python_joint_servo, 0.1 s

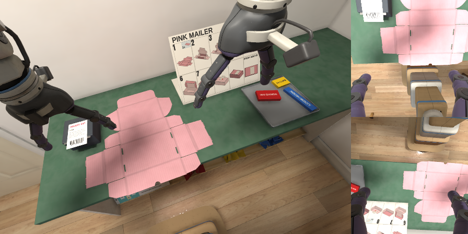R joints 138 24 -109 104 -82 42 73, 356 -205 376, 0 0 -100, -4 100 0, 126, tips 0 -74 146, 0 74 147. L joints 123 8 -112 83 -77 33 -106, 420 133 297, 0 0 -100, 2 -100 0, 126, tips 0 74 146, 0 -74 147. Torso joints 554. Base. Camera 179 -48 610, 55 -12 -83, -31 -95 -7
right.servo_j([2.415, 0.412, -1.908, 1.807, -1.429, 0.732, 1.278])
right.gripper.move(0.126)
right.move_thumb(0.000, -0.074, 0.146)
right.move_index(0.000, 0.074, 0.147)
left.servo_j([2.141, 0.138, -1.952, 1.453, -1.342, 0.580, -1.844])
left.gripper.move(0.126)
left.move_thumb(0.000, 0.074, 0.146)
left.move_index(0.000, -0.074, 0.147)
torso.move(0.554)
base.move(0.000, 0.000, 0.000)

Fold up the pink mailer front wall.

right.servo_j([2.398, 0.348, -2.053, 1.847, -1.204, 0.649, 1.010])
right.gripper.move(0.121)
right.move_thumb(0.000, -0.069, 0.146)
right.move_index(0.000, 0.069, 0.147)
left.servo_j([2.082, 0.214, -1.929, 1.627, -1.225, 0.467, -1.487])
left.gripper.move(0.108)
left.move_thumb(0.000, 0.062, 0.146)
left.move_index(0.000, -0.062, 0.147)
